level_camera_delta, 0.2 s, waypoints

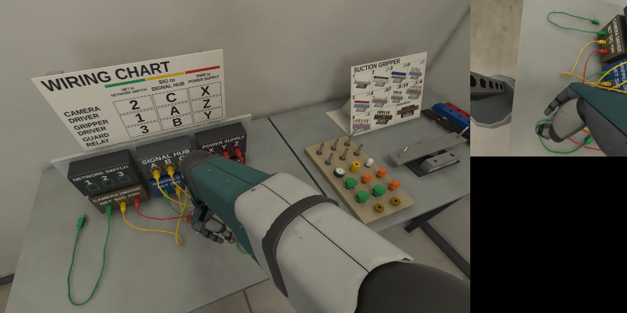R -27 562 212, 62 74 -28, -71 67 21, 12, tips 15 27 125, 15 66 125, 6 43 75. Base. Head 53 49. Camera 698, 0 75 66, 100 0 0

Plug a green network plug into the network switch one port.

R505506502494484499501t500500500i499501500m500500500 B500500500
